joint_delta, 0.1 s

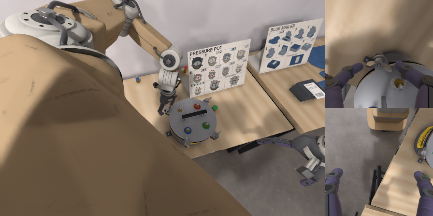R joints 93 5 -97 81 -83 4 76, 399 -93 343, 0 0 -100, 0 100 0, 126, tips 0 -74 146, 0 74 147. L joints 69 52 -109 109 -59 -24 -24, 279 338 174, 0 0 -100, 97 25 0, 57, tips 0 37 146, 0 -37 146. Torso joints 728. Base. Head 55 60. Camera 54 57 801, 28 41 -87, 82 -57 0

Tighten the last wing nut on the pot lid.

R500500500500500500501500 L476506538499480495740500t500500500i500500500 B500500500
